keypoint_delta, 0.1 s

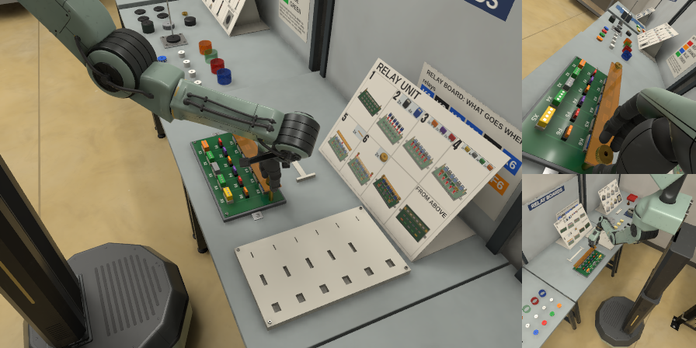R 22 692 680, 1 100 0, -20 0 98, 28, tips 19 32 148, 30 80 150, 8 80 150, -14 48 79. Base. Camera 784, 0 71 71, 100 1 0

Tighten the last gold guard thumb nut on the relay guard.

R501499501510500498485501499t500499500i500500500m500501499r500500500
